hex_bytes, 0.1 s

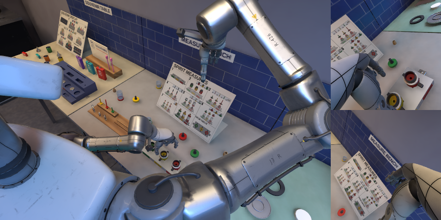R 144 392 589, 0 100 0, 35 0 94, 104, tips 9 -10 133, 25 112 135, 7 113 135, -11 113 131. L 11 792 506, 4 100 -6, -90 1 -44, 51, tips 11 -5 134, 17 -99 136, 7 -47 80, -11 -43 71. Base. Camera 892, 0 72 70, 100 -1 0

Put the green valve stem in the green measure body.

8008008008008008000008008008008008008008008008008008008006E98567C78087F77DEA1B8077CC7FE8008247FF800800800800800800800800800
